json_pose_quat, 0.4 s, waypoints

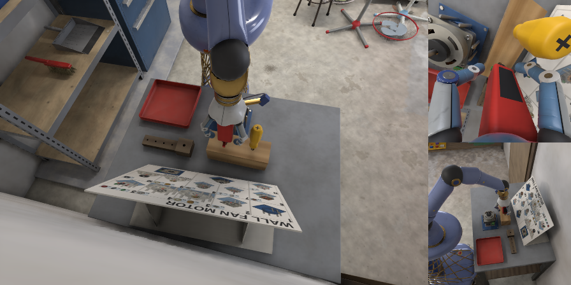R 540 159 140, 5 -1 -100, 99 -9 5, 63, tips 0 -38 147, 34 19 147, -35 21 147. Base. Camera 830 219 688, -41 -14 -90, -23 97 -5
{"arm": {"position": [0.540, 0.159, 0.140], "rotation": [0.019, 0.739, 0.673, 0.017], "gripper": 0.063, "thumb": [0.000, -0.038, 0.147], "index": [0.034, 0.019, 0.147], "middle": [-0.035, 0.021, 0.147]}, "base": [0.000, 0.000, 0.000]}

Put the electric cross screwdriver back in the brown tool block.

{"arm": {"position": [0.538, 0.159, 0.162], "gripper": 0.062, "thumb": [0.000, -0.039, 0.146], "middle": [-0.034, 0.020, 0.146]}}
